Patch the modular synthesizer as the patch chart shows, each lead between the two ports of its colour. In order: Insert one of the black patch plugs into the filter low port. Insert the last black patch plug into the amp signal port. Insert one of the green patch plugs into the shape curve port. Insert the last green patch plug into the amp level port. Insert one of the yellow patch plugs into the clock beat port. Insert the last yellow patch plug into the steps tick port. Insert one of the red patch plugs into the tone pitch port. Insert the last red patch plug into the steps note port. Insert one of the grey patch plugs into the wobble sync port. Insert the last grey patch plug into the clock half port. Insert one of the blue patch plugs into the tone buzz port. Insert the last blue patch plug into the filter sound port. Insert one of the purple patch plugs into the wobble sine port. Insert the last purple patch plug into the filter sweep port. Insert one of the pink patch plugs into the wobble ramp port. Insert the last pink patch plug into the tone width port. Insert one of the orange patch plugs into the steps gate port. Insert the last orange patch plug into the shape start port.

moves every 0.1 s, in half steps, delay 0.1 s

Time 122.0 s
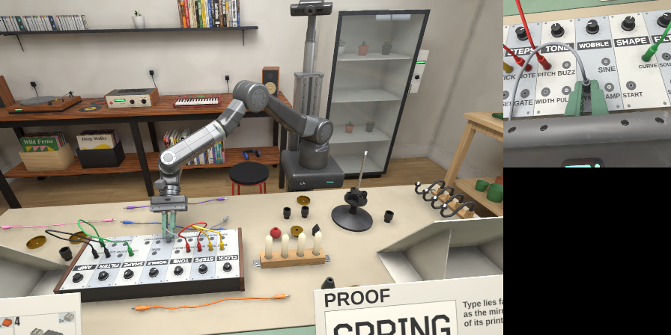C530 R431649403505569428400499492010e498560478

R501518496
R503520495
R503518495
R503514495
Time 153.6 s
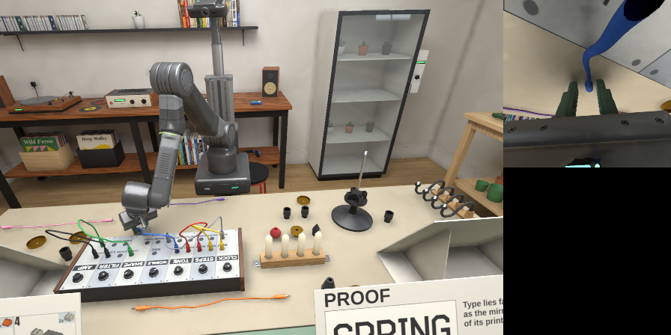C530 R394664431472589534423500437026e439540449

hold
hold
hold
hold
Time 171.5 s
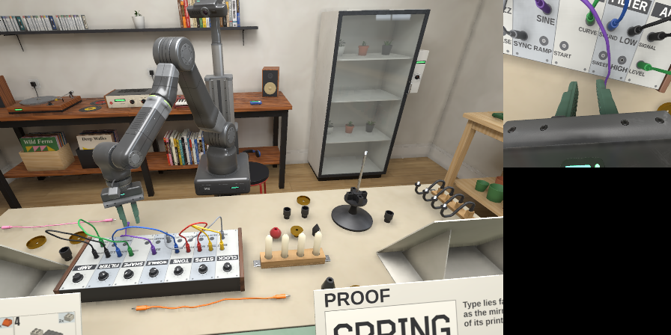C530 R398640414501600499408501461026e438525467

R459494519559498528500
R463498516555498527500
R470512512543498520500
R479524508527498513500
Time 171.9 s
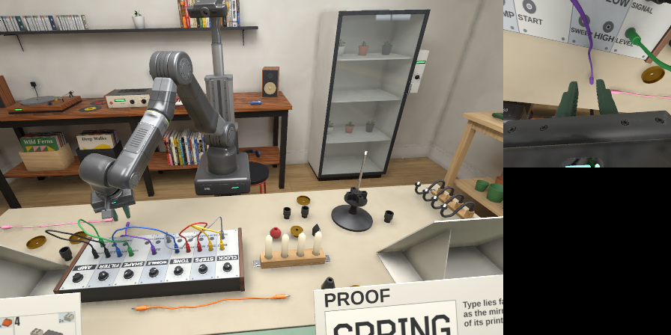C530 R390639418484591537408500460026e437535454

R491518504513498505500
hold
hold
R501504496
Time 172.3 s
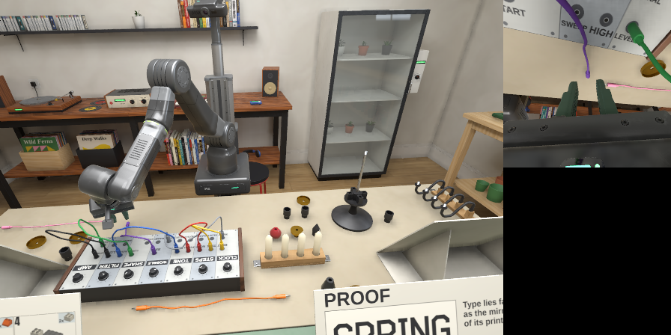C530 R388641419482589542409500460026e437538452

hold
hold
R501502496
R501502494
hold
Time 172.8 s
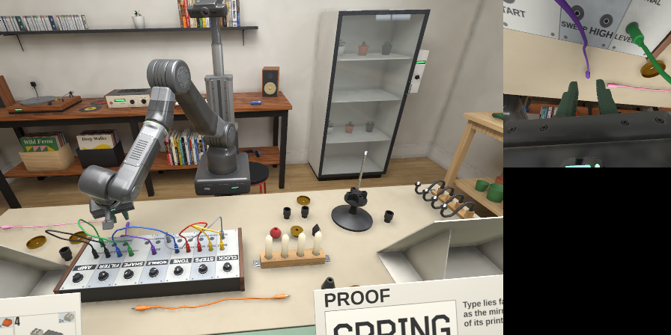C530 R388641419482589542409500460026e437538452

hold
hold
R493518516500502502500
R485536536
R478546550500504500500
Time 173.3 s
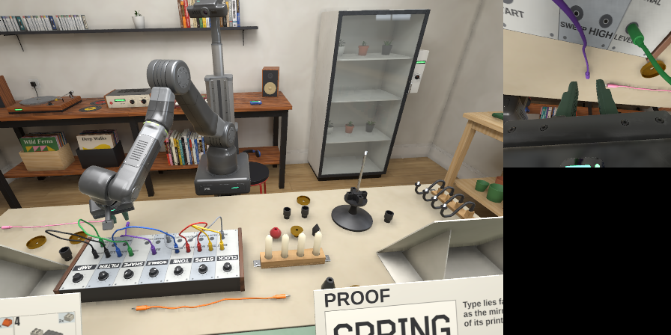C530 R387644422481588543408500460026e435538452

R475550554500504500500
R474552552502504500500
R477552546
R484546530
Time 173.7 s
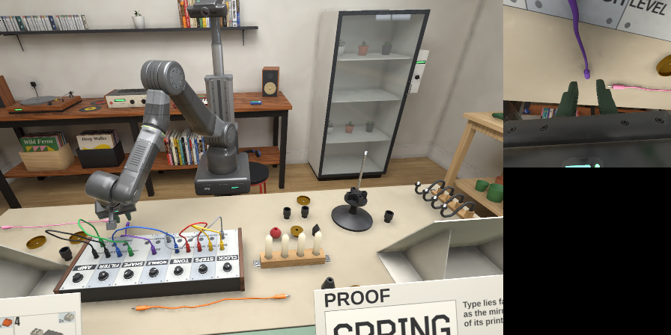C530 R382655434483588544407500463026e429540452

R492540518
R498536509
R499530504
R498518500
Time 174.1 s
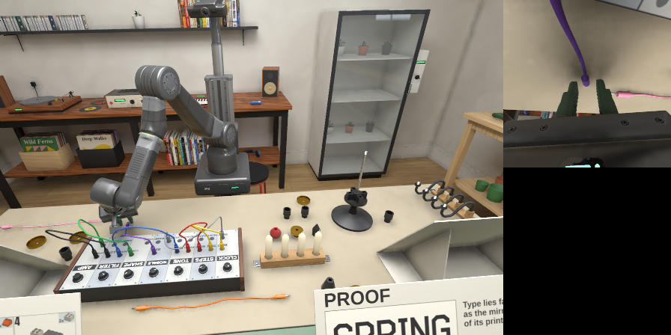C530 R380663438483588544407500463026e427543451

hold
hold
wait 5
R502502498500502500474
hold
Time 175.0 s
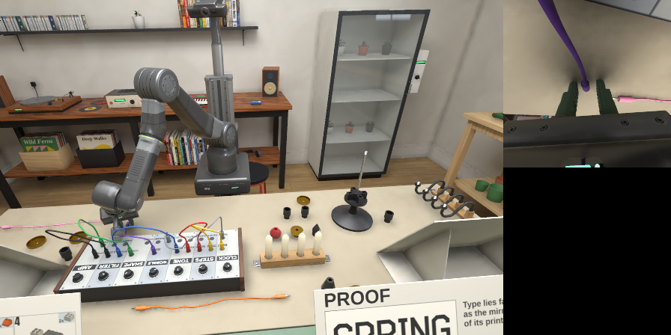C530 R380664438483588544407500463026e427543450

R500502498
hold
hold
hold
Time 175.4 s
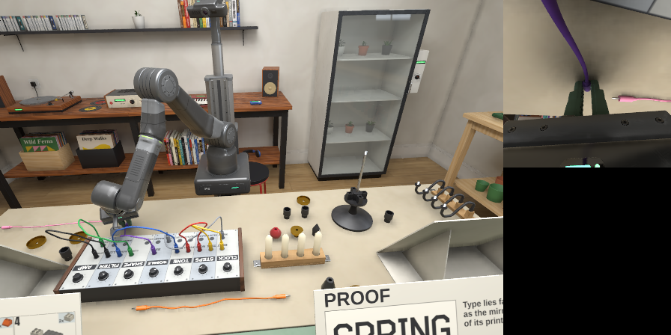C530 R379664438483588544407500464010e426543450

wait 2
R505482493494500499500
R509462486485502495500
R517462474469506488500
R522474461455510483500
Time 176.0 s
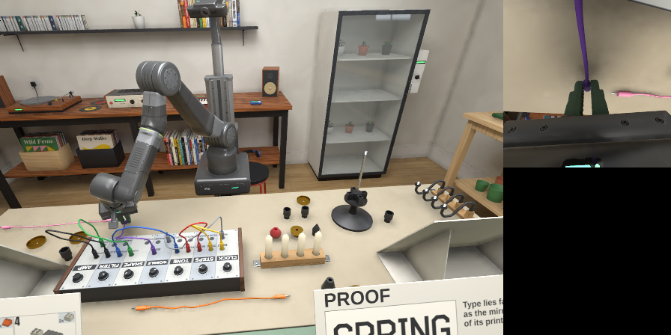C530 R381658436488594532406500466010e428536457

R529474443447510481500
R534468427443510481500
R537458423441512482500
R539450422441516484500
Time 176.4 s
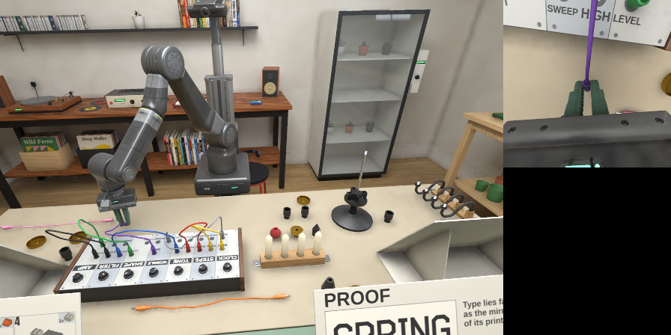C530 R388651421502600491403500474010e430527467

R535450425440518486500
R532456428440516486500
R529470433445516489500
R524484440449516492500
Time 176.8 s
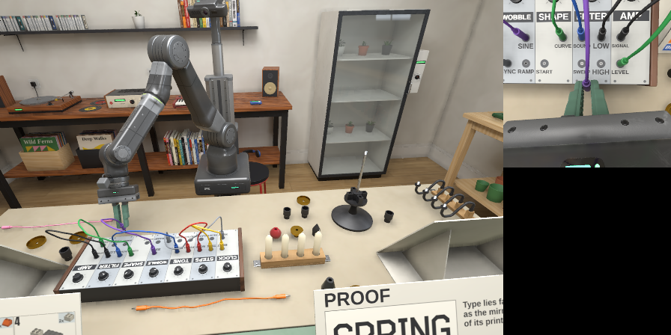C530 R395641406507586449401500487010e432522475

R518508457462512496500
R512526477479506496500
R506522489489502498500
hold
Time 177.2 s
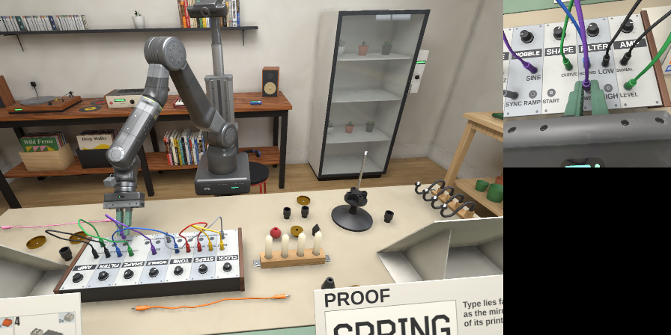C530 R398644400505574432400500493010e429524474

hold
hold
R499504494
R496506493
R497510495
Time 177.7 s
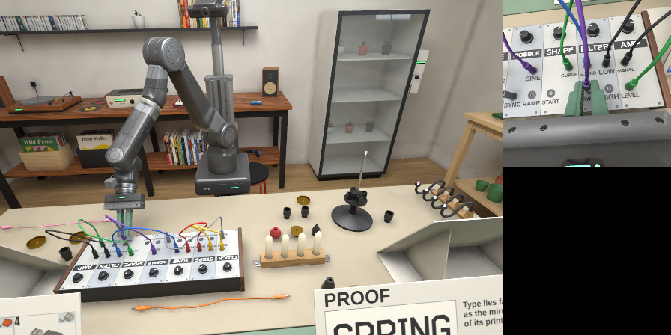C530 R398644400505573432400500493010e428524473

R497512497
R499512496
R499512496
hold
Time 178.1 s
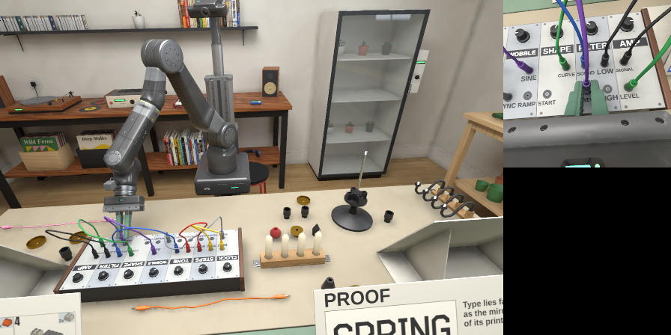C530 R397646400505573432400500493010e427525472

hold
R501498496
R501488496
hold
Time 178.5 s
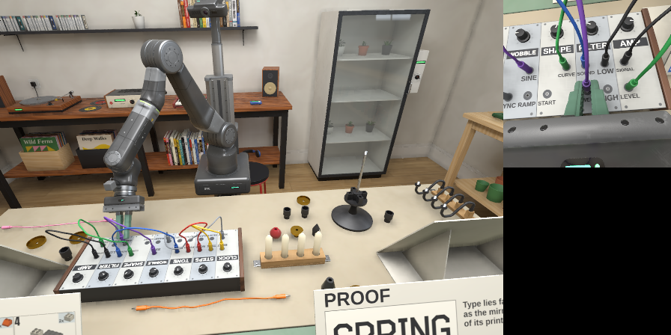C530 R397645400505573432400500493010e428525473

R500496498
R500500498
hold
R502502498
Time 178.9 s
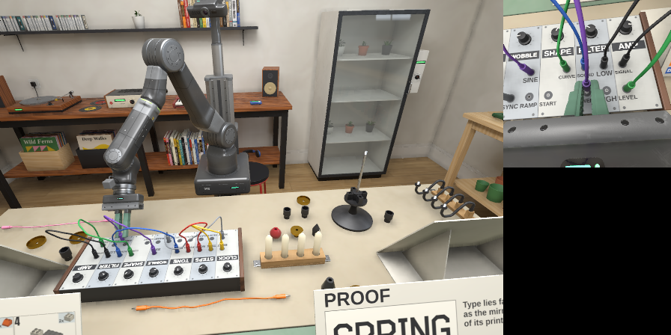C530 R397644400505573432400500493010e428524473

R503504497
R506506499
R504508499
R502510498
R500512498
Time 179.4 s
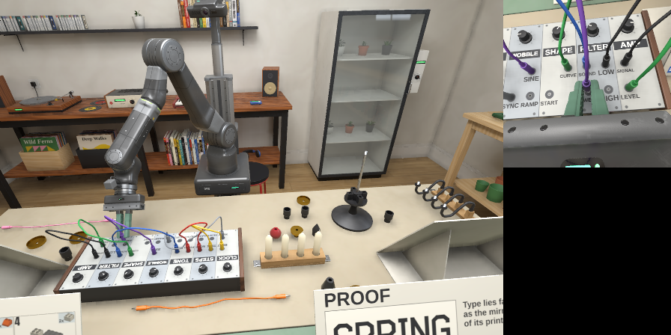C530 R398645400505573432400500493010e428525472

R498512498
hold
hold
hold
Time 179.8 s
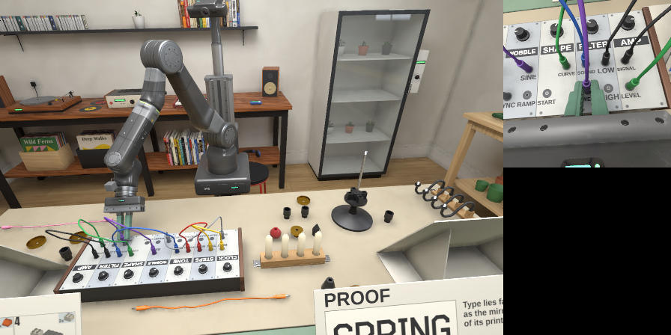C530 R397647400505573432400500493010e427525472

R500510498
R500516498
R499518496
R499518496
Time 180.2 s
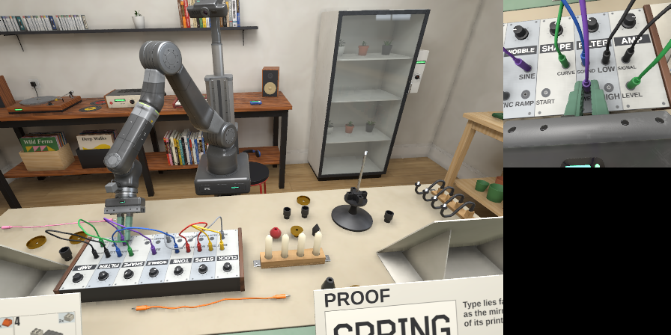C530 R397648400505573432400501493010e426526471

R499520496
R500518498
hold
R499514496
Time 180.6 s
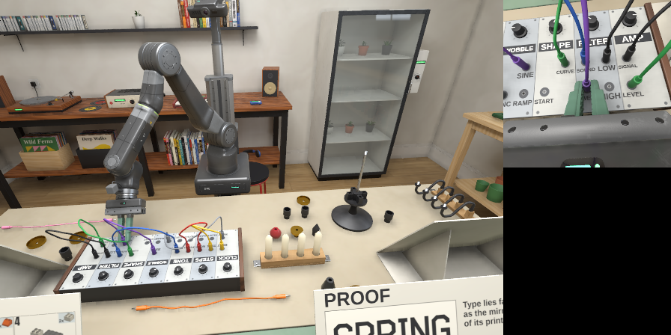C530 R397649400505572431400500493010e425527470

R499508496
R499504496
R499502496
hold
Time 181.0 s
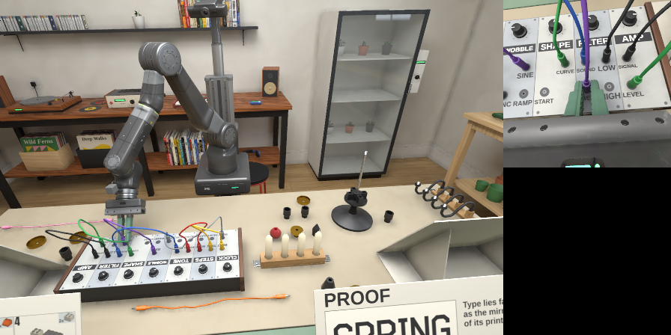C530 R397649400505573432400501493010e426527471

hold
R499502496502500502516
hold
hold
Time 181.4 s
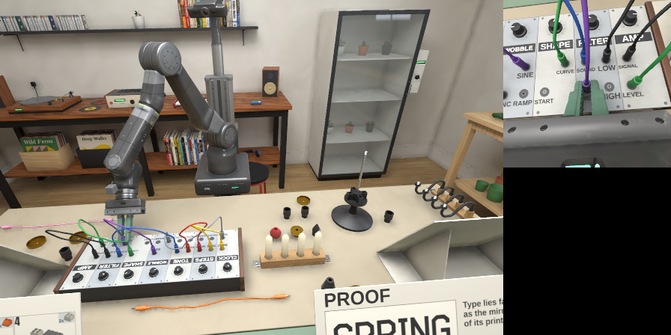C530 R397649400505574433400500493010e426527470

hold
hold
R502502498500500500500
R501490506
